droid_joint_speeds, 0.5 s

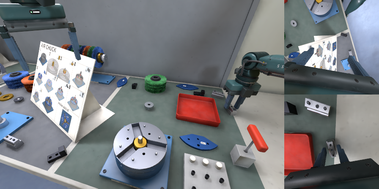R joints 108 45 -124 60 -68 78 11, 569 -402 34, 0 1 -100, -3 -100 -1, 34. L joints 137 40 -111 85 -56 104 -100, 450 233 289, 0 0 -100, -61 79 0, 110. Torso joints 310. Base. Head 0 34. Camera 118 0 406, 82 0 -57, 0 -100 0

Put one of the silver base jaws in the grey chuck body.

[0.00, 0.00, 0.00, 0.00, 0.00, 0.00, 0.00, 1.00, 0.00, 0.00, 0.00, 0.00, 0.00, 0.00, 0.00, 0.00, 0.000, 0.000, 0.000, 0.000, 0.00, 0.00]
